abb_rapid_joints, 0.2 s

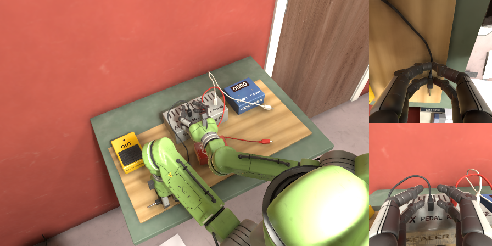R joints -44 3 42 39 78 56 -12, 653 100 120, 99 -7 -12, -7 -100 0, 26, tips 18 -21 147, 18 21 146, -18 21 146, -18 -21 147. L joints 14 -22 64 64 46 -133 34, 447 304 22, 0 6 -100, -100 0 0, 0, tips 19 6 144, 18 -3 143, -18 -11 145, -18 12 145. Torso joints 737. Base. Camera 25 379 956, 56 -23 -80, -47 -88 -8
T_ROB_R: MoveAbsJ [-44.3,3.0,41.7,39.0,78.5,56.3,-12.4], vmax, fine, tool0;
T_ROB_R: g_MoveTo 26.4;
T_ROB_R: Set_thumb [18.2,-21.1,146.7];
T_ROB_R: Set_index [18.4,21.3,146.1];
T_ROB_R: Set_middle [-18.4,21.2,146.4];
T_ROB_R: Set_ring [-18.4,-21.3,146.8];
T_ROB_L: MoveAbsJ [14.1,-22.3,63.7,64.4,45.6,-132.8,34.1], vmax, fine, tool0;
T_ROB_L: g_MoveTo 0.0;
T_ROB_L: Set_thumb [18.6,6.0,143.5];
T_ROB_L: Set_index [18.4,-3.0,142.7];
T_ROB_L: Set_middle [-18.4,-11.3,144.9];
T_ROB_L: Set_ring [-18.4,11.8,144.8];
Set_torso [736.8];
Set_base [0.0,0.0,0.0];

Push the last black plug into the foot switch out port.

T_ROB_R: MoveAbsJ [-45.0,1.4,42.9,39.9,78.8,57.1,-13.4], vmax, fine, tool0;
T_ROB_R: Set_thumb [18.2,-21.5,146.8];
T_ROB_R: Set_index [18.4,21.5,146.1];
T_ROB_R: Set_middle [-18.4,20.9,146.3];
T_ROB_R: Set_ring [-18.4,-21.3,146.7];
T_ROB_L: MoveAbsJ [14.2,-22.0,63.4,64.2,45.6,-132.5,33.7], vmax, fine, tool0;
T_ROB_L: Set_thumb [18.4,-13.7,131.6];
T_ROB_L: Set_index [18.4,24.9,123.4];
T_ROB_L: Set_middle [-18.4,25.6,121.6];
T_ROB_L: Set_ring [-18.4,-25.1,121.7];
Set_base [0.1,0.0,0.0];
